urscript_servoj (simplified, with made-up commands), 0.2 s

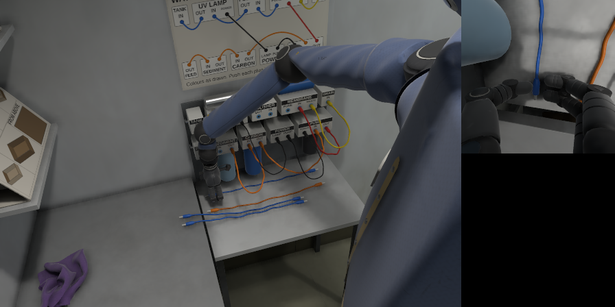R joints 69 44 -114 62 -47 -5 -16, 818 -561 738, 8 -11 -99, -62 77 -14, 18, tips 0 -21 159, 15 20 160, -15 20 160. Torso joints 933. Base. Camera 152 473 1883, 38 -70 -61, -91 -41 -9
servoj([1.2112, 0.7619, -1.9866, 1.0781, -0.8251, -0.0841, -0.2826])
rq_move(225)
set_thumb([0.000, -0.021, 0.159])
set_index([0.015, 0.020, 0.160])
set_middle([-0.015, 0.020, 0.160])
set_torso([0.933])
set_base([0.000, 0.000, 0.0000])

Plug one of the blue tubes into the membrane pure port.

servoj([1.1946, 0.7499, -1.9857, 1.0513, -0.8077, -0.0831, -0.2909])
set_base([0.000, 0.000, -0.0001])
